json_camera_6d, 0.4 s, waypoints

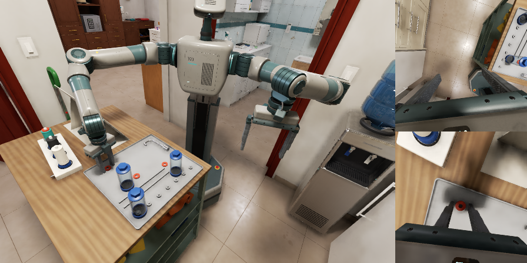R -449 176 899, -8 80 60, 45 -51 74, 44. L 235 68 660, -8 80 60, -97 -20 14, 128. Base. Camera 727, 8 -80 -60
{"right": {"position": [-0.449, 0.176, 0.899], "rotation": [-0.890, -0.324, 0.320, 0.449, -0.506, 0.737], "gripper": 0.044}, "left": {"position": [0.235, 0.068, 0.660], "rotation": [-0.235, 0.567, -0.789, -0.969, -0.201, 0.145], "gripper": 0.128}, "base": [0.000, 0.000, 0.000]}

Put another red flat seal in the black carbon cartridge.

{"right": {"position": [-0.449, 0.171, 0.894], "rotation": [-0.890, -0.325, 0.320, 0.450, -0.507, 0.735], "gripper": 0.025}, "left": {"position": [0.235, 0.068, 0.660], "rotation": [-0.235, 0.567, -0.790, -0.969, -0.201, 0.145], "gripper": 0.128}, "base": [0.000, 0.000, 0.000]}
